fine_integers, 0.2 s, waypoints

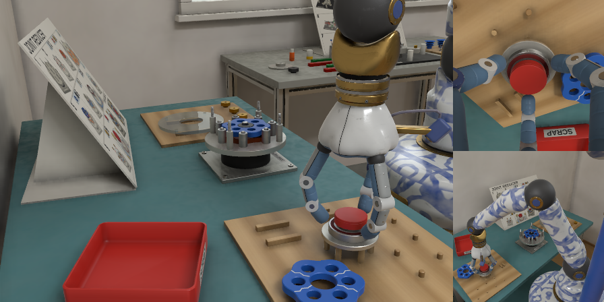R 436 205 63, 1 0 -100, 87 50 1, 55, tips 0 -36 147, 31 18 147, -31 18 147. Base. Camera 758 666 361, -30 -88 -36, -94 33 -3
43554,20481,6336,15753,27116,77,5542,0,-3553,14685,3090,1786,14702,-3120,1778,14695,0,0,0

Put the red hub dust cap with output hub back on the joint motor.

43553,20479,6342,15753,27115,77,4349,0,-2968,14685,2598,1490,14702,-2628,1482,14695,-4,3,0
